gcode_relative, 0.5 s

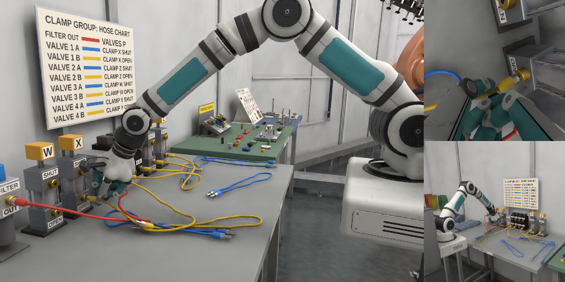R 759 198 57, 48 7 -88, 40 -91 14, 15, tips 0 -12 148, -20 7 93, 16 21 147, -5 7 147, 12 4 124. Base. Camera 159 806 393, 40 -89 -22, -91 -41 1

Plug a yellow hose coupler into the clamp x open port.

G91 G1 X0.0 Y0.0 Z0.0 A0.0 B0.0 C0.0 S0.3
M100 (thumb) 0.0 1.7 -1.4
